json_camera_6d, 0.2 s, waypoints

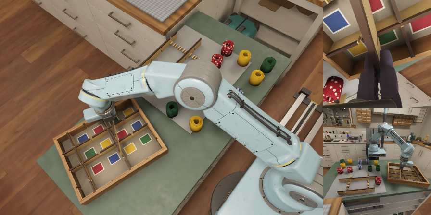R -189 39 877, 6 43 90, -95 31 -8, 4. Base. Camera 910, -7 -44 -89
{"arm": {"position": [-0.189, 0.039, 0.877], "rotation": [0.314, 0.849, -0.426, -0.947, 0.309, -0.082], "gripper": 0.004}, "base": [0.000, 0.000, 0.000]}

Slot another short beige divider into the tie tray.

{"arm": {"position": [-0.215, 0.076, 0.862], "rotation": [0.420, 0.812, -0.406, -0.906, 0.403, -0.131], "gripper": 0.000}, "base": [0.000, 0.000, 0.000]}
